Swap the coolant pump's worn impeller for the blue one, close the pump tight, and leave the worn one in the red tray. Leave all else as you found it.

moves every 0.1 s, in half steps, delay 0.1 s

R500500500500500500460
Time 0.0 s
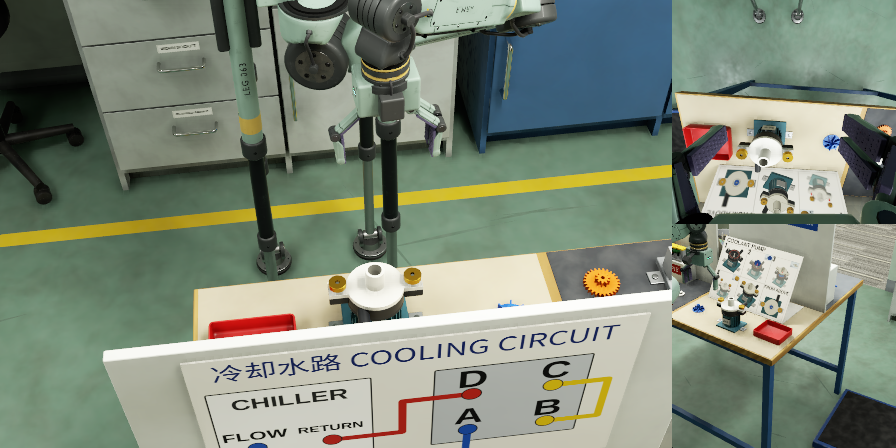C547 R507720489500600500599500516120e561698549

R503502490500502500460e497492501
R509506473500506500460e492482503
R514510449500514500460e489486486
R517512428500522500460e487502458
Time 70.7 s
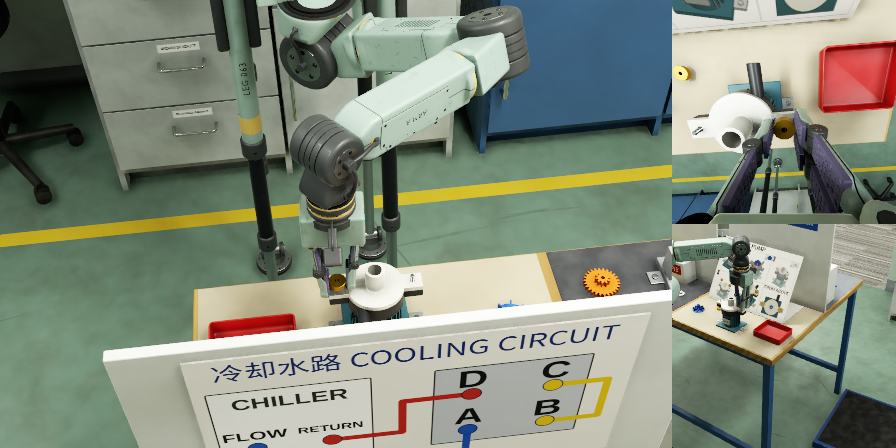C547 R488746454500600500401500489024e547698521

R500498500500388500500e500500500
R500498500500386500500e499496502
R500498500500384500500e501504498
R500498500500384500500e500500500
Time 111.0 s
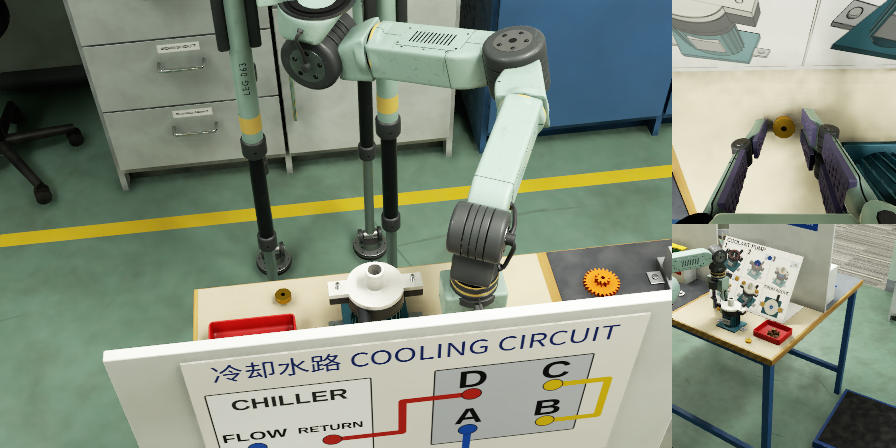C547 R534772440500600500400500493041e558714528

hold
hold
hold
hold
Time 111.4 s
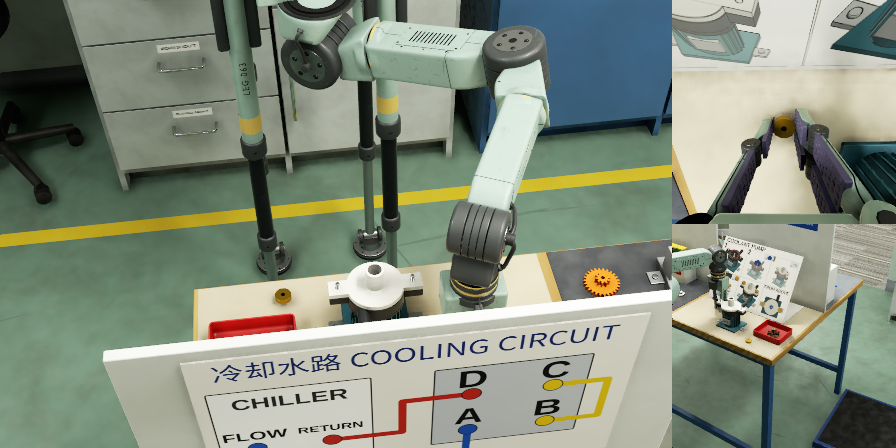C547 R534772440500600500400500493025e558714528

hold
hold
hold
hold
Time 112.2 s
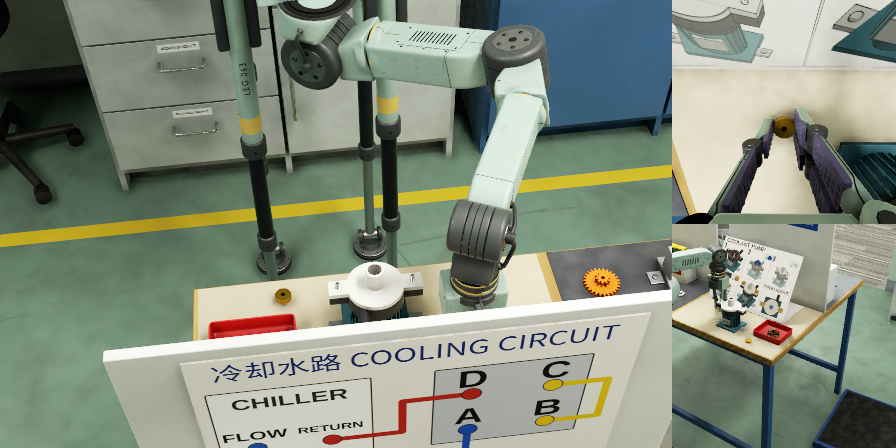C547 R534770440500600500401500489024e558713528

R486426511500418500500e488456505
R480414517502398501500e486446511
R477410520502390501500e481438511
R471414524502388501500e484444514
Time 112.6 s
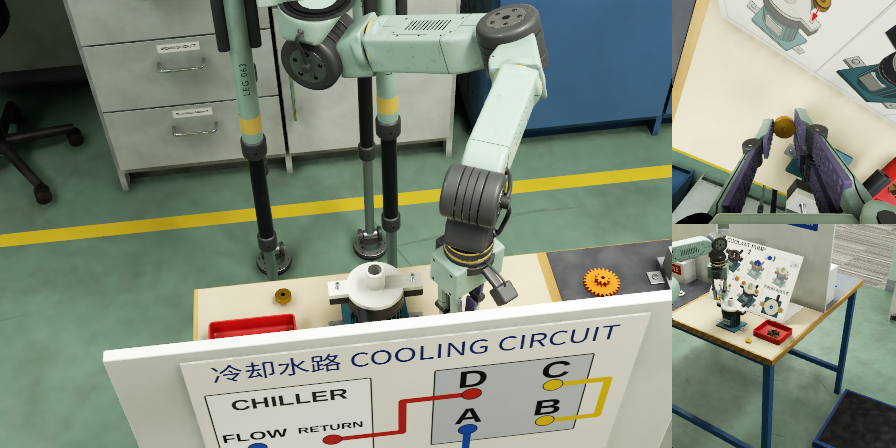C547 R530754443500600500424499435024e556705529

R465426530500394500500e491464514
R457440537502398501500e497480514
R450454547502396501500e500482518
R449474544502406501500e506496514
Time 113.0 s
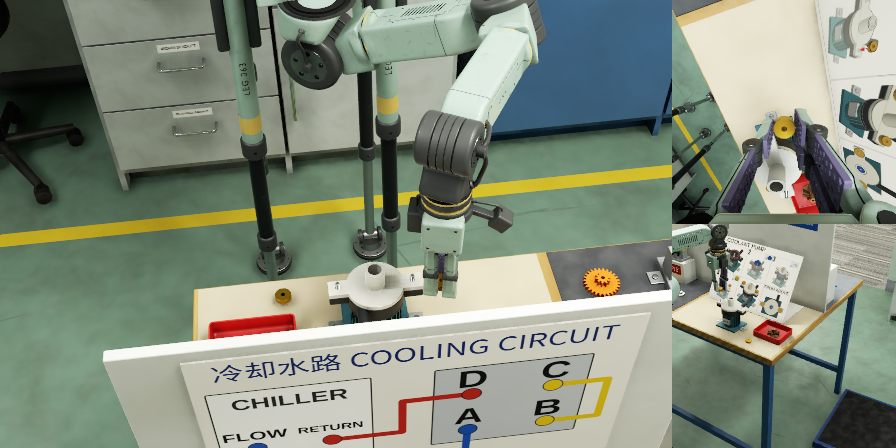C547 R523740449500600499489499401024e554696533

R457496539500420500500e507500512
R473516523502444501500e505502509
R486524511502466501500
R494520504502484501500
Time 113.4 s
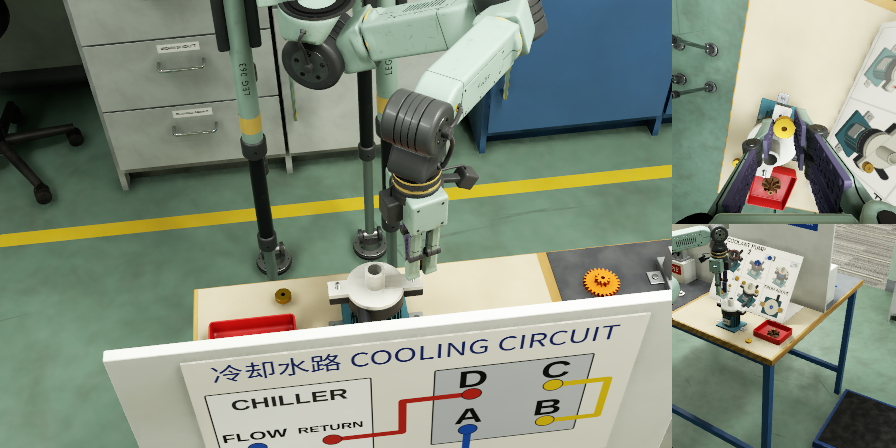C547 R515740456500600500540500408024e555695536

hold
R500504500
hold
hold
R500506500
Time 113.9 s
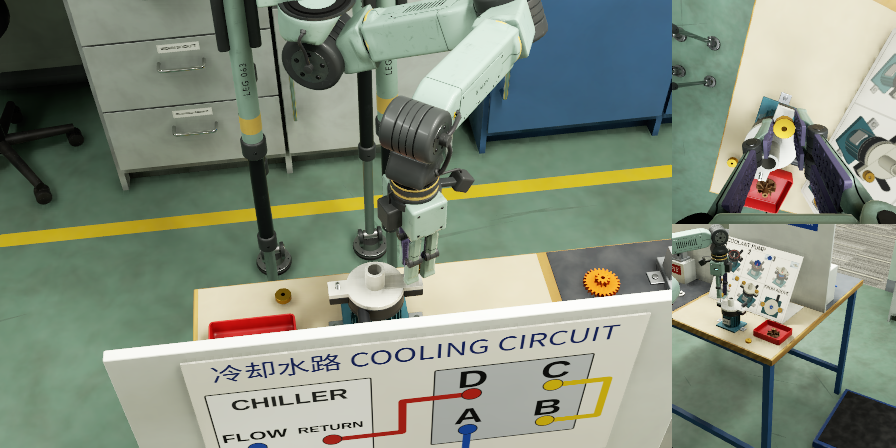C547 R514742456500600500543500410024e555695536

R499512502
R499518502
R499516502
R500514500
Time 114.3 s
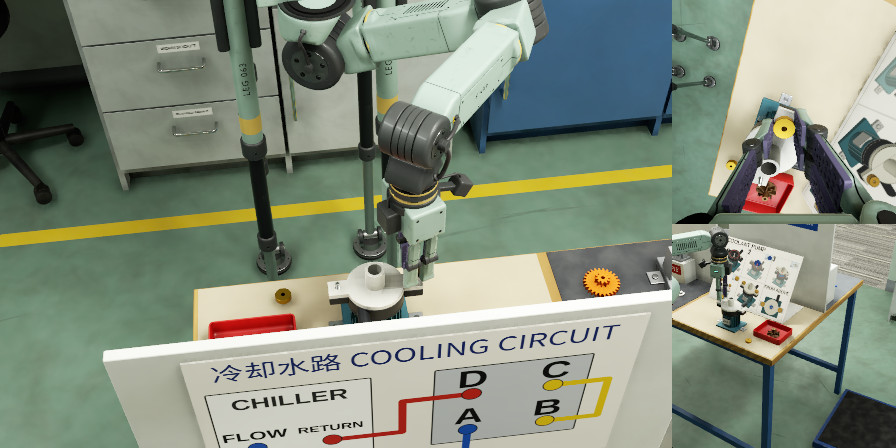C547 R514745457500600500543500410024e555696536

R500512500
R500510500500498500500
hold
R499504502500500500500
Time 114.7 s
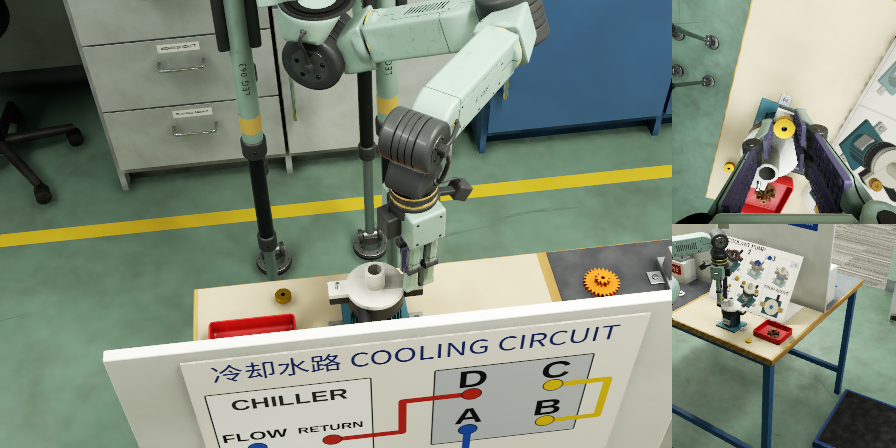C547 R514746457500600500544500410024e556697536

hold
R499504502500504500500
R501504503500516500500
R501504503500536500500
R501504503500568500500
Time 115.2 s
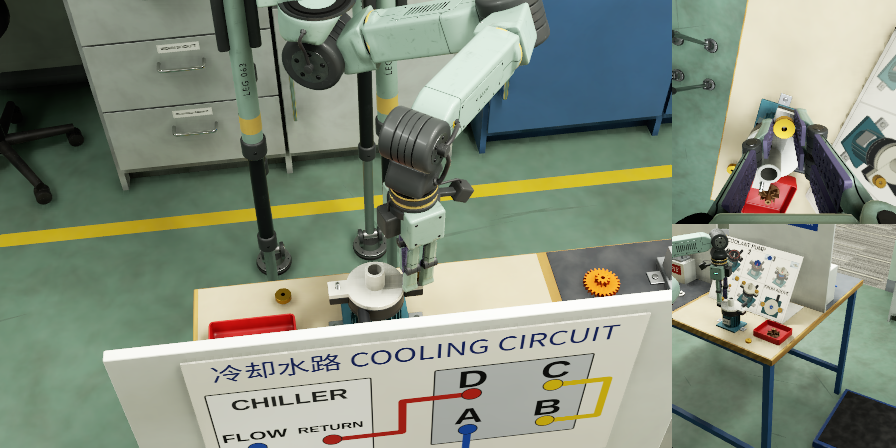C547 R514746457500600500537500407024e556697536

R501506503500594500500
R502506501500606500500
R502506501500612500500
R502506501500610500500e509540486
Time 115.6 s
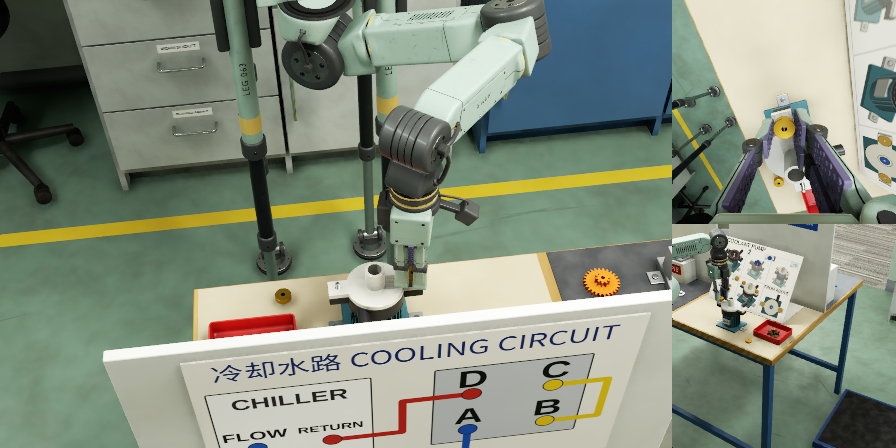C547 R514746457500600500472500404024e558702534

R502506501500610500500
R502506501500610500500e501504498
R502504501500608500500
R502504501500610500500e499496502
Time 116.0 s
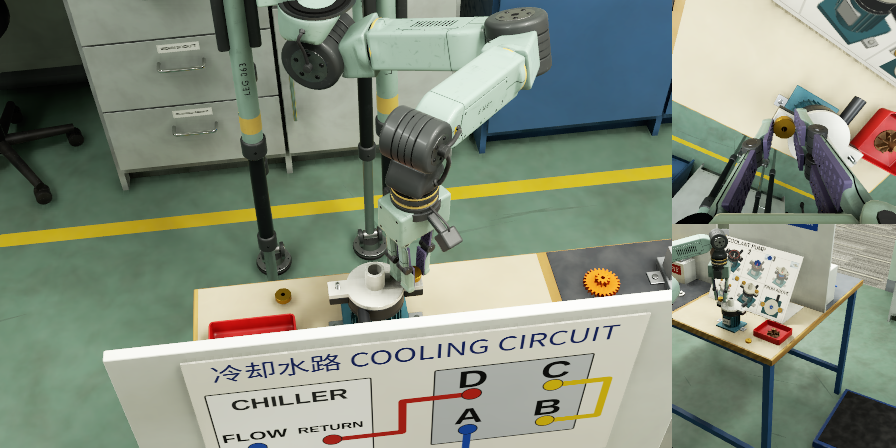C547 R514746457500600500413500451024e559707533

R502504501500612500500e500498500
R503504499500610500500
R503504499500608500500e500498500
R503504499500610500500
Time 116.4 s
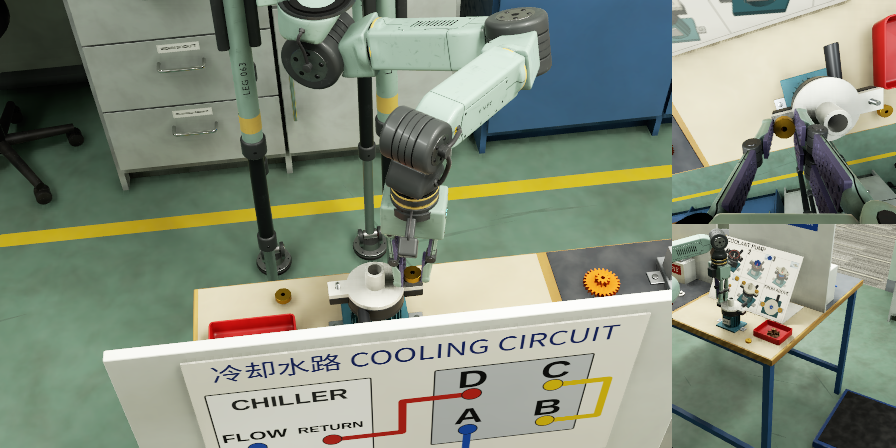C547 R515746457500600500404500527024e559707532

R501504498500612500500e500502500
R501504498500610500500e498492504
R501504498500608500500
R501504498500610500500e502510496
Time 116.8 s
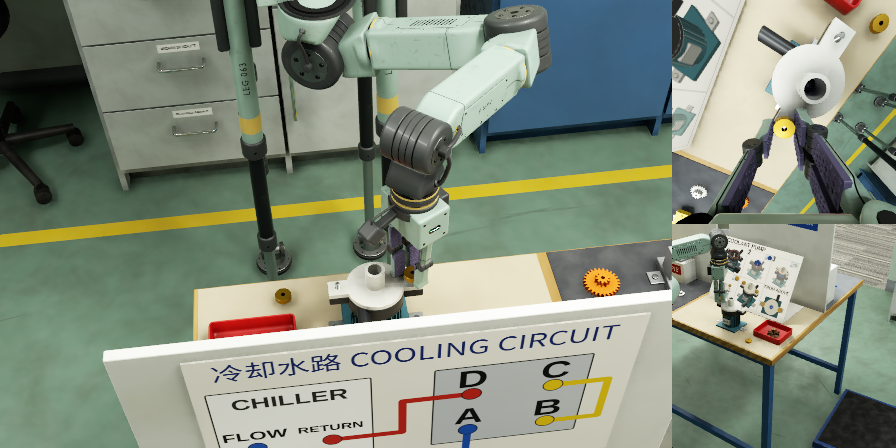C547 R515746456500600500450500587024e558706533

R500504500500612500500e500500500
R500504500498612499500
R500504500500610500500e500500500
R500502500500612500500e499494502
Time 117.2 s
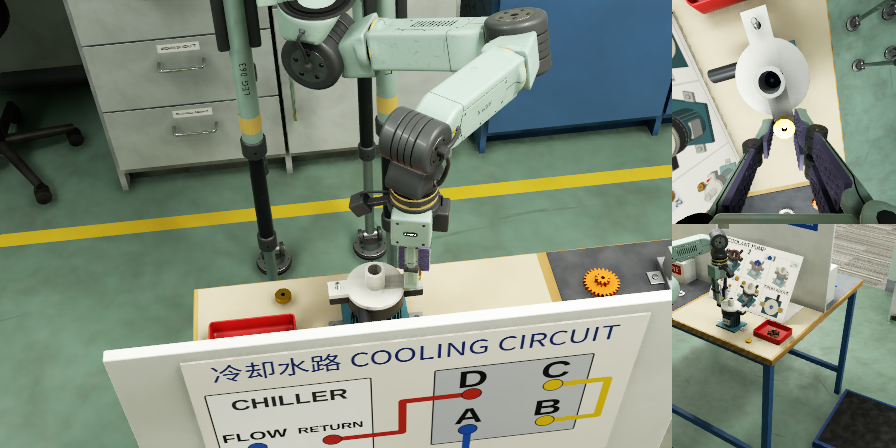C547 R514746456500600500526500596024e558707532

R498502499500612500500
R500502500500610500500e499496502
R500502500500606500500e499496502
R500502500500608500500
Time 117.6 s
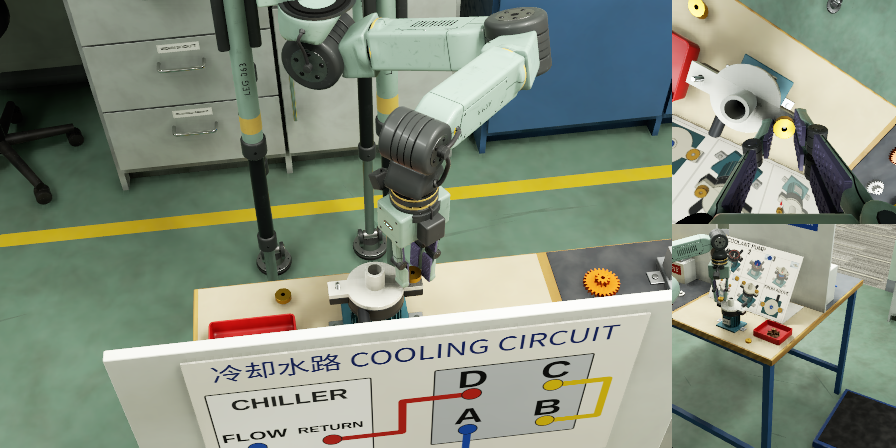C547 R514746456500600500587500549024e558707532

R500502500500602500500
R500502500500568500500
hold
hold
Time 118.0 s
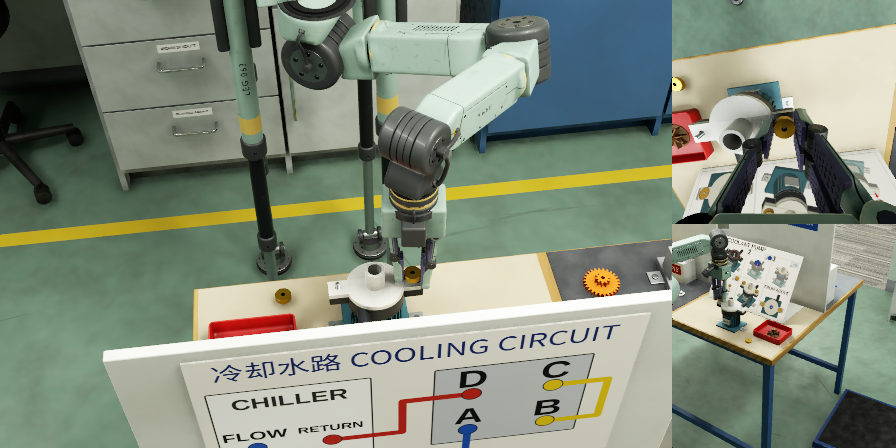C547 R514746456500600500600500493024e559710531

hold
R500502500500498500515
R500502500500496500509
R500502500500492500500
R500500500500482500500
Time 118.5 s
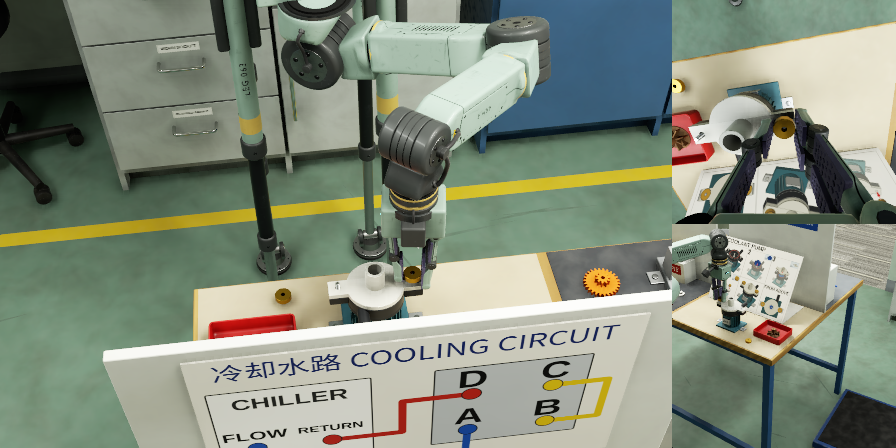C547 R514747456500600500600500493028e559710531

R500500500500448500500
R500500500500412500500
R500500500500394500500
R500498500500390500500e495464515
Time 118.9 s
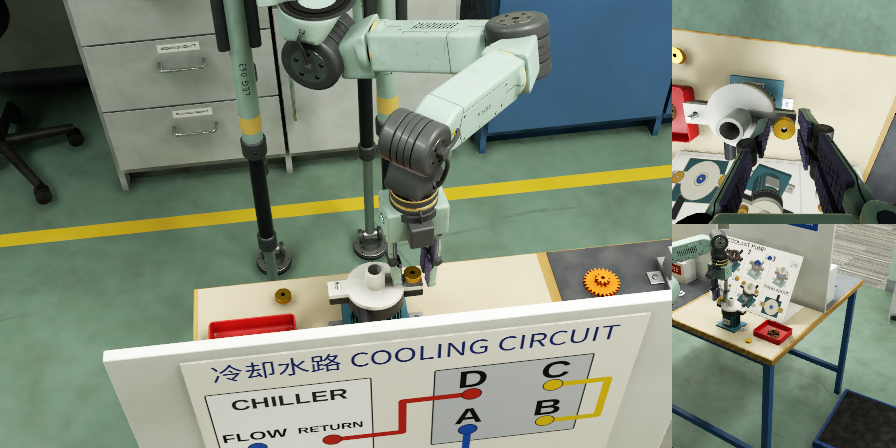C547 R514747456500600500596500529033e558708532

R500500500500388500500
R500498500500388500500
R500500500500390500500
R500500500500388500500e498488508
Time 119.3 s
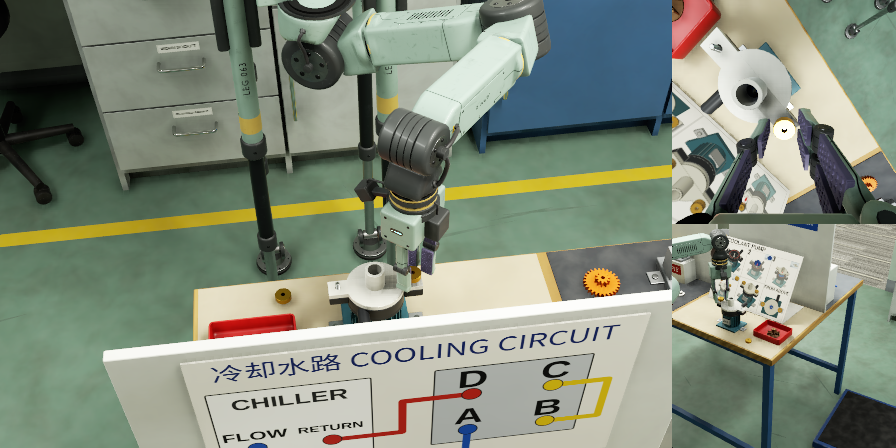C547 R514747456500600500547500588033e557700534

R500500500498390499500
R500500500500392500500e501500503
R500498500500390500500e502504501
R500500500500390500500e500500500
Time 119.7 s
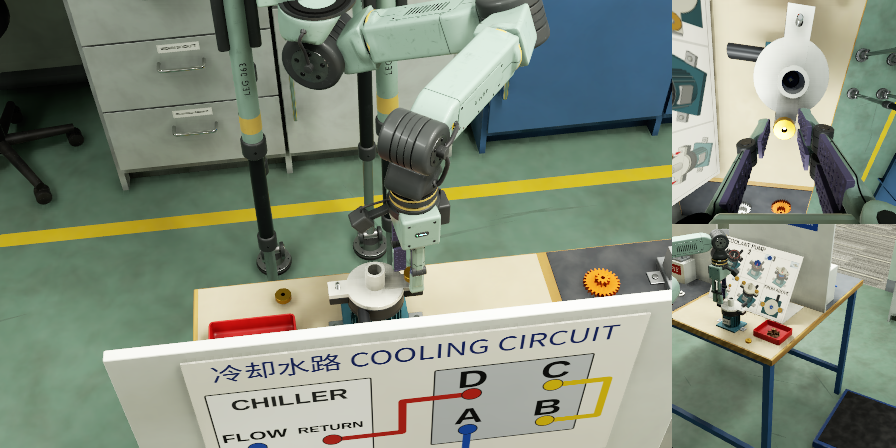C547 R514747456500600500469500595033e556698536

R500500500500390500500e502502501
R500500500500388500500e502502501
R500500500500392500500e503508499
R500500500500392500500
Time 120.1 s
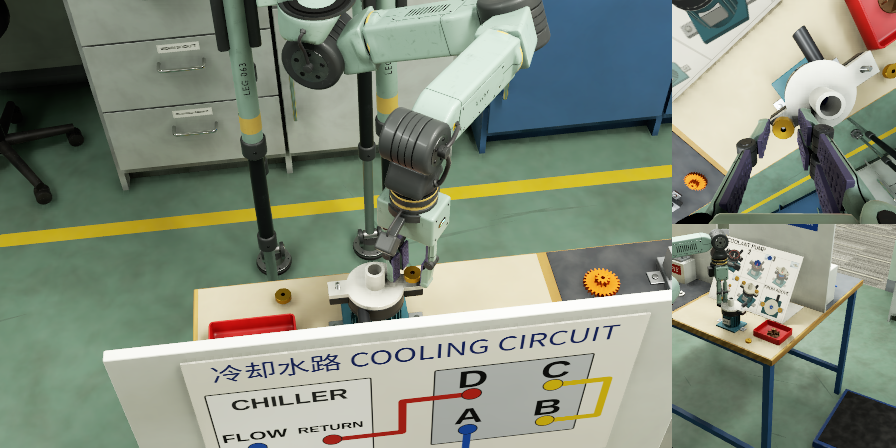C547 R514747456500600500410500544033e556698535

R500500500500388500500e502504501
R502498501500388500500e501498503
R500500500500388500500e503504499
R500500500500390500500e500498500
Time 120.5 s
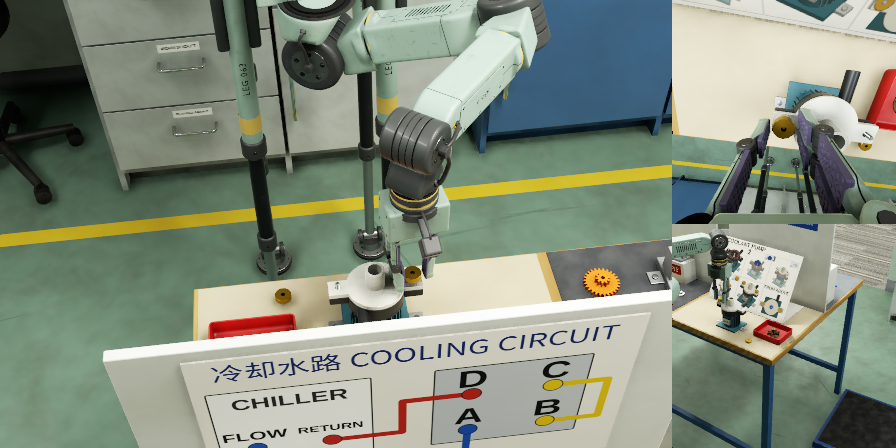C547 R514747457500600500406500467033e556698536

R499500502500390500500e499496502
R500500500500390500500e500502500
R500500500500388500500e500500500
R500502500500388500500e502508496
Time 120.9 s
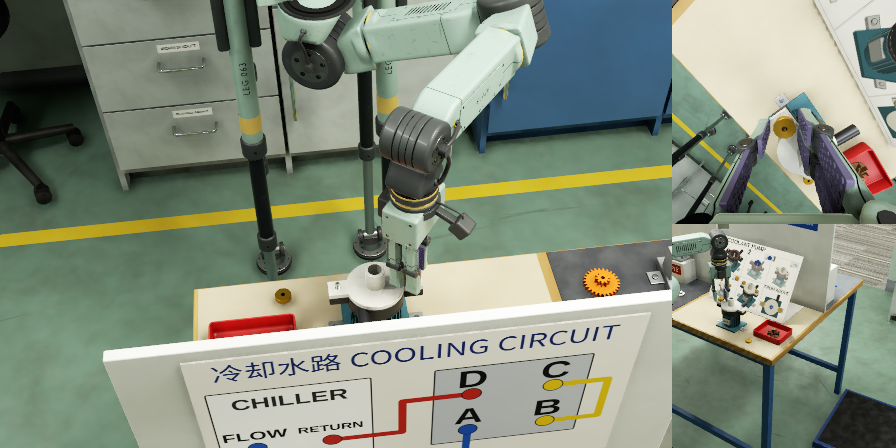C547 R514746457500600500457500410033e556698536

R500500500500390500500
R500500500500396500500
R500498500500434500500
R500500500500474500500
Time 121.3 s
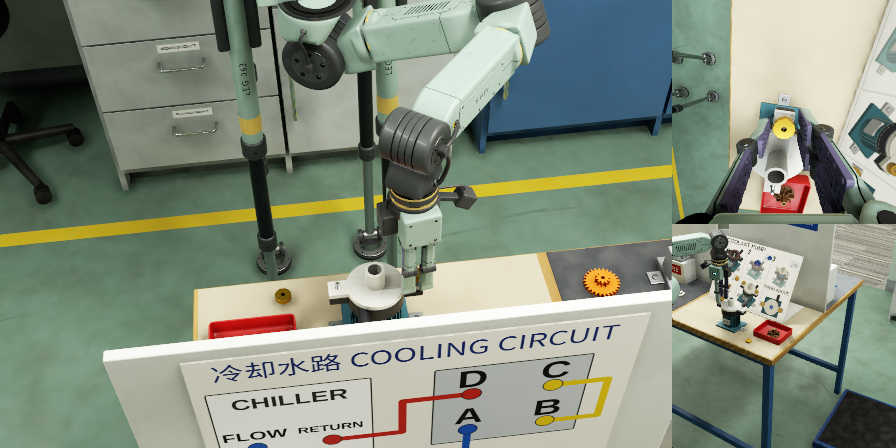C547 R514747457500600500533500405033e556696536

hold
hold
R502498501500502500481
hold
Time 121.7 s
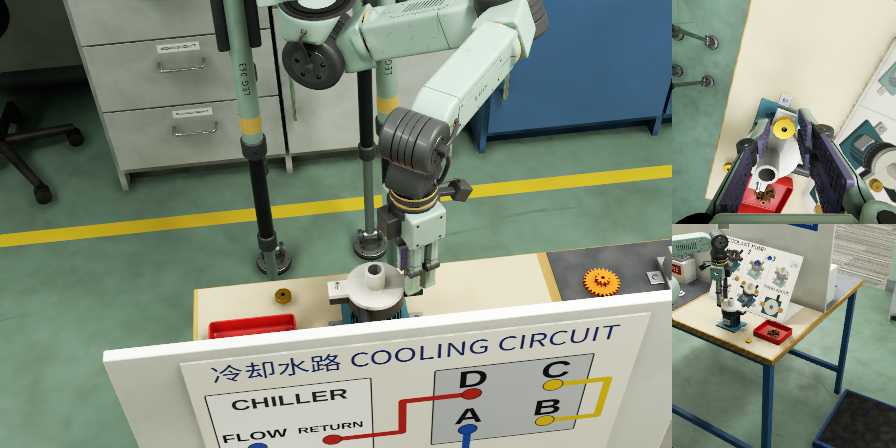C547 R514747457500600500543500410033e555695537

R500500500500506500500
R498502499500518500500
R500502500500554500500e509526491
R500502500500588500500
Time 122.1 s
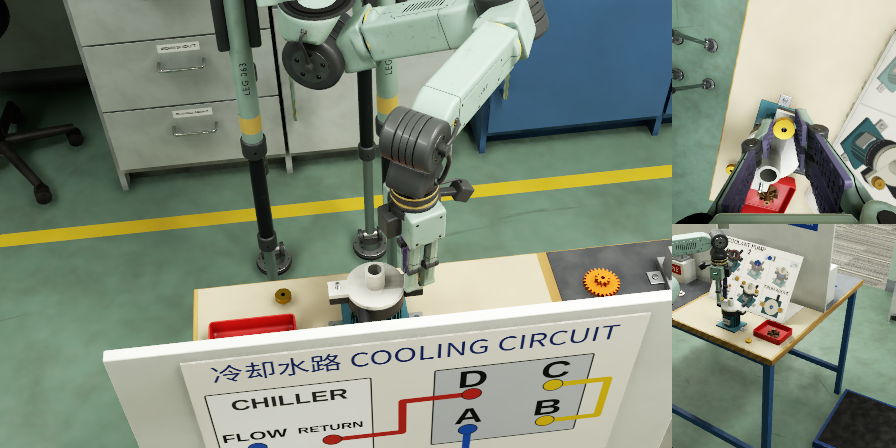C547 R515746457500600500538500408025e555695537

R500502500500608500500
R500502500500612500500
R500502500502612501500
R500502500500612500500
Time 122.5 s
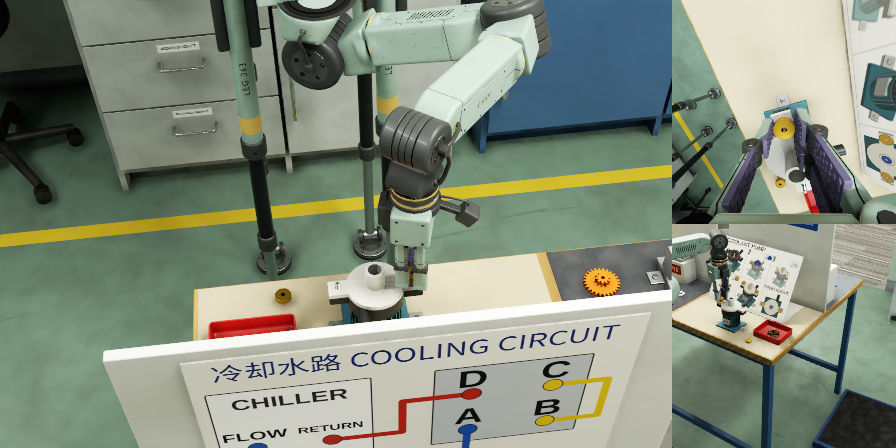C547 R515746456500600500470500405024e558702534

R499502502500610500500
R499502502500612500500e501506498
R499502502500612500500
R501502503500612500500e500498500
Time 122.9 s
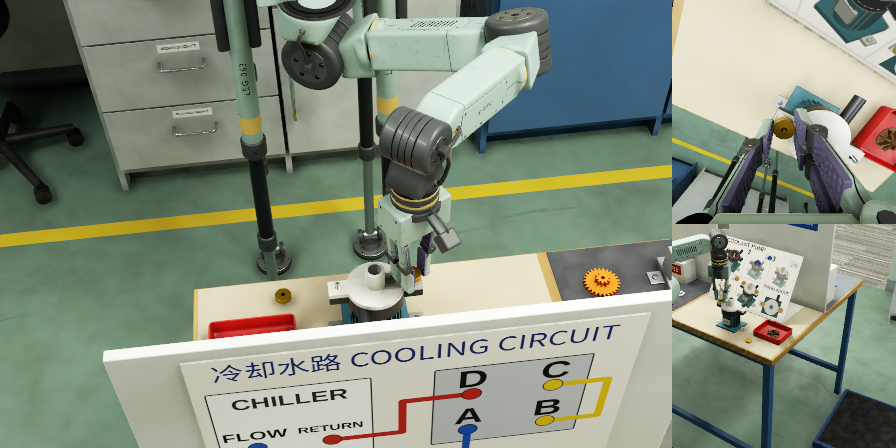C547 R515746456500600500411500454024e558707533

R501502503501610498500e499494502
R501502503501610498500
R501504503503610499500e499496502
R501504503501610498500
